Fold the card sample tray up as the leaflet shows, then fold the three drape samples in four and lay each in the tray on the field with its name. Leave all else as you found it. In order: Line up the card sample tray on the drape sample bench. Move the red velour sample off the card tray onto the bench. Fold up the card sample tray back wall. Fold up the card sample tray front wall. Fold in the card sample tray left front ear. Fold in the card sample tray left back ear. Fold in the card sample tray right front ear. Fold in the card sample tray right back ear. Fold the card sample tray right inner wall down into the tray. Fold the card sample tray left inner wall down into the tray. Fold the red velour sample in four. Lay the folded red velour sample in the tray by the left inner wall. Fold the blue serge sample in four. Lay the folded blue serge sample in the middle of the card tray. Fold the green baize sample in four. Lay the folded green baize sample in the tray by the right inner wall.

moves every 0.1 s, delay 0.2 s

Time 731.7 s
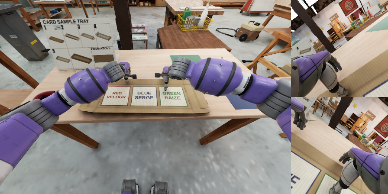C551 R530599360501599511502489599087t515496625i521598626m504598625r488598622e591548286 L474598374502595531496531405061t517492625i521417626m504414626r487415622e415567286

R499499501498500500500 L496500491492500501500t496511500
R499500501498500500500 L496502490491499500500t497507499m500495499r500497500
R500500502498500500500 L497502490491499500500
R500500501497500500500 L497502490491500500500
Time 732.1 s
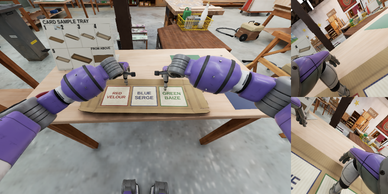C551 R530599361501600507502493600087t515496625i521598626m504598625r488598622e590547287 L472598370501598521497521402086t516503625i521403626m504403625r487402622e414565286

R499500501497500500500 L496501489491500500500
R499501501498500500500 L496502489491500500500
R499501501498500500500 L497503489491499500500
R500500501498500500500 L497502492492499501500
